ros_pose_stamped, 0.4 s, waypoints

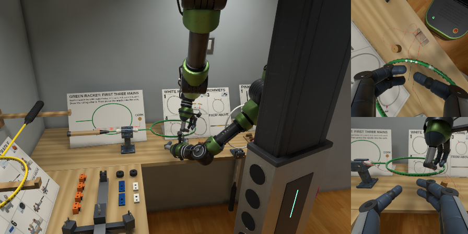R 417 99 910, 92 -30 -24, -28 -95 10, 29, tips 0 -24 145, 12 22 146, -12 22 146. L 505 -38 902, 3 -25 -97, -45 86 -24, 12, tips 0 15 129, 12 -14 131, -12 -14 131. Base. Camera -555 660 1561, 79 -45 -42, -49 -87 3
right_pose: {position: {x: 0.4166, y: 0.0993, z: 0.9099}, orientation: {x: 0.783, y: -0.082, z: 0.604, w: 0.128}}
right_gripper: {position: 0.0288}
right_thumb: {thumb_x: 0.0000, thumb_y: -0.0236, thumb_z: 0.1455}
right_index: {index_x: 0.0115, index_y: 0.0223, index_z: 0.1464}
right_middle: {middle_x: -0.0115, middle_y: 0.0223, middle_z: 0.1464}
left_pose: {position: {x: 0.5055, y: -0.0378, z: 0.9017}, orientation: {x: 0.229, y: -0.965, z: 0.126, w: 0.012}}
left_gripper: {position: 0.0122}
left_thumb: {thumb_x: 0.0000, thumb_y: 0.0154, thumb_z: 0.1293}
left_index: {index_x: 0.0115, index_y: -0.0138, index_z: 0.1308}
left_middle: {middle_x: -0.0115, middle_y: -0.0141, middle_z: 0.1307}
base: {forward: 0.0000, left: 0.0000, turn_left: 0.000}

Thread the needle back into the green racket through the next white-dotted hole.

right_pose: {position: {x: 0.4167, y: 0.0993, z: 0.9098}, orientation: {x: 0.783, y: -0.082, z: 0.604, w: 0.128}}
right_gripper: {position: 0.0287}
right_thumb: {thumb_x: 0.0000, thumb_y: -0.0236, thumb_z: 0.1457}
right_index: {index_x: 0.0115, index_y: 0.0221, index_z: 0.1467}
right_middle: {middle_x: -0.0115, middle_y: 0.0221, middle_z: 0.1467}
left_pose: {position: {x: 0.5059, y: -0.0403, z: 0.8936}, orientation: {x: 0.228, y: -0.965, z: 0.130, w: 0.020}}
left_gripper: {position: 0.0128}
left_index: {index_x: 0.0115, index_y: -0.0139, index_z: 0.1307}
left_middle: {middle_x: -0.0115, middle_y: -0.0144, middle_z: 0.1307}
base: {forward: -0.0001, left: 0.0000, turn_left: 0.000}
